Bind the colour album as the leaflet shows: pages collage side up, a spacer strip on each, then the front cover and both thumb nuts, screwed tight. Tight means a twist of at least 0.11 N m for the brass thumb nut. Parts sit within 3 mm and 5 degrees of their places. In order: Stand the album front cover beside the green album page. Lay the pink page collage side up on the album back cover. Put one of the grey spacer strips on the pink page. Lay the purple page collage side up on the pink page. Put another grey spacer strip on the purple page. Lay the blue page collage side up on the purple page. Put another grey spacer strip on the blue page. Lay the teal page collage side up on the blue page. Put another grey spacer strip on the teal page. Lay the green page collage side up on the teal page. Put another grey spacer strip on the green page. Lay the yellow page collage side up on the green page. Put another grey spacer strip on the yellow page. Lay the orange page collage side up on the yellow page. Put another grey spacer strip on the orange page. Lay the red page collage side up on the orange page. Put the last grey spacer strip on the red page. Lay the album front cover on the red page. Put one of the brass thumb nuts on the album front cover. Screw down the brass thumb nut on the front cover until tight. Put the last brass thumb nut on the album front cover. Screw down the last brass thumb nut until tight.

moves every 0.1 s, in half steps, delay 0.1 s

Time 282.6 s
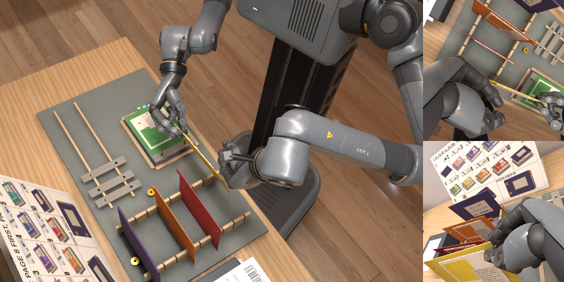C556 R493732415557539428418528450000t516542623i524554625m506554624r486543556e516724545 L519711386470536588505408539005t517464624i524442624m506442624r486442621e623693371

R477500519510496490500e339430553
R474500522510496490500e318390549
R467502530512494486500e330362532
R462502534514494483500e366356518
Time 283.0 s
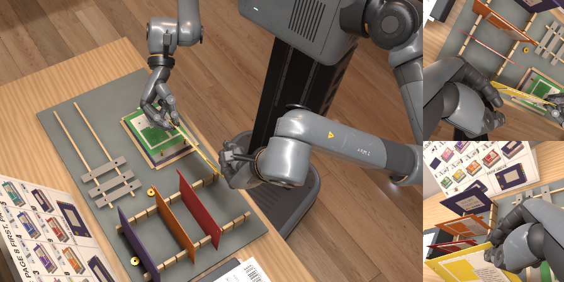C556 R488732420562540433422539450000t516542623i524554625m506554624r486543556e481702555 L519711386470536588505408539005t517464624i524442624m506442624r486442621e623693371

R461504536517494482500e405364506
R459506539521496480500e429364496
R458508541522498478500e439362482
R459516539523502476500
